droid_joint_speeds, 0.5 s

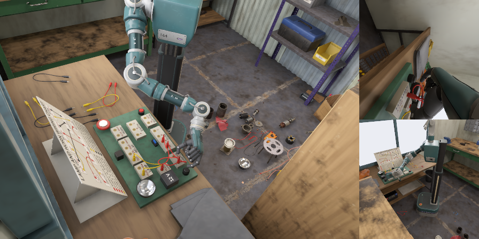R joints 56 -11 -92 68 -5 -80 27, 573 202 850, 57 -56 -60, 69 72 -1, 41, tips 15 9 117, 15 85 118, 6 44 74, -10 40 66, -21 39 60. Torso joints 721. Base. Camera 1211 182 1791, -67 -3 -74, -19 97 14

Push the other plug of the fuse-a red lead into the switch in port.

[0.00, -0.01, 0.00, -0.01, 0.00, 0.01, -0.01, 0.57, 0.001, 0.000, 0.000, 0.000, 0.000, 0.000, 0.000, 0.000, 0.000, 0.000, 0.000, 0.000, 0.000, 0.000, 0.000, 0.000, 0.000, 0.000, 0.000]
